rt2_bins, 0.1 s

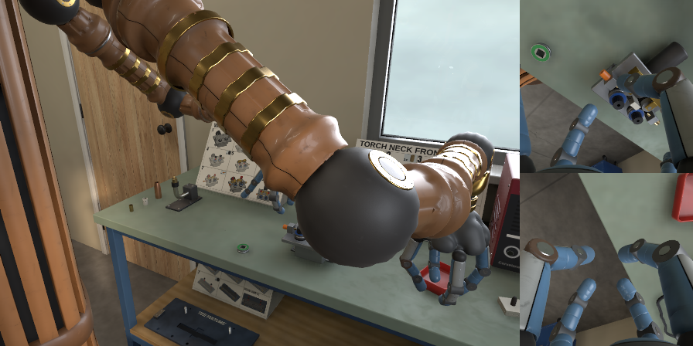R 566 -541 128, 0 1 -100, 66 -75 0, 50, tips 0 -35 179, 35 0 179, 0 35 179, -35 0 179. L 549 -84 148, 3 -8 -100, 92 40 0, 44, tips 0 32 179, 142 0 161, 0 -31 178, -146 0 157. Base. Camera -91 -793 606, 57 74 -35, 79 -61 -1

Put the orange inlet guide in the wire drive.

0 128 128 128 128 128 128 190 128 128 128 128 128 128 128 128 128 128 128 128 128 128 136 132 129 129 190 128 128 128 128 128 128 128 128 128 128 128 128 128 128 128
